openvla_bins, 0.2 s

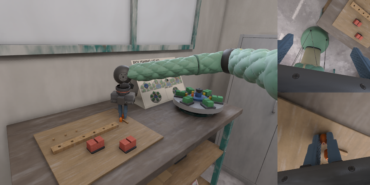R -79 115 793, -4 94 34, 98 9 -16, 13. L -277 -216 190, -4 94 33, 46 -28 85, 110. Camera 401, 4 -94 -33

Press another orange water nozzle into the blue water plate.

131 116 125 128 128 128 14 128 128 128 128 128 128 255
